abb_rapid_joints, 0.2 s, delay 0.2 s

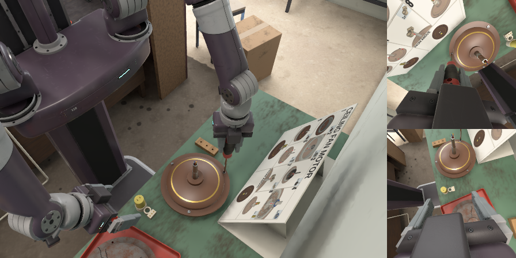R joints 21 19 47 96 54 43 -156, 372 -179 205, 4 57 -82, 100 -7 0, 94. L joints -9 32 32 83 0 33 -41, 476 122 198, 0 0 -100, -77 -64 0, 34. Torso joints 853. Base. Camera 679 -282 865, -38 47 -80, 78 63 0
T_ROB_R: MoveAbsJ [21.2,19.5,47.2,96.2,53.6,43.0,-155.6], vmax, fine, tool0;
T_ROB_R: g_MoveTo 94.0;
T_ROB_L: MoveAbsJ [-9.1,32.3,31.7,82.8,-0.2,33.1,-40.8], vmax, fine, tool0;
T_ROB_L: g_MoveTo 33.7;
Set_torso [852.9];
Set_base [0.0,0.0,0.0];

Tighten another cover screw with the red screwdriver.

T_ROB_R: MoveAbsJ [21.2,19.5,47.1,96.2,53.6,43.0,-155.5], vmax, fine, tool0;
T_ROB_L: MoveAbsJ [-9.1,32.3,32.0,83.1,0.0,32.6,-77.9], vmax, fine, tool0;
T_ROB_L: g_MoveTo 23.4;
Set_base [0.0,0.1,0.0];
